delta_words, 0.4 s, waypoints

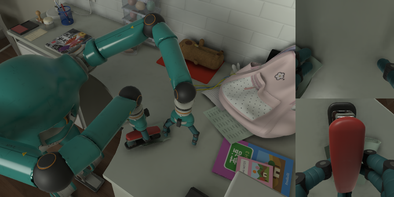R -24 769 533, 14 99 9, -49 -1 87, 16, tips 0 -16 144, 12 15 145, -12 18 146. L 127 809 550, 2 100 -8, 88 -5 -46, 99, tips 0 59 146, 12 -57 147, -12 -57 147. Camera 829, 0 73 69, 100 1 0

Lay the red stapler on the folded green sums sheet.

R left 5 down 12 away 7 tipaway 1 cw 6 tipright 4 close 15t500519492i500483493m500479491 L down 1 tipaway 0 open 1t500499500i500499500m500500500
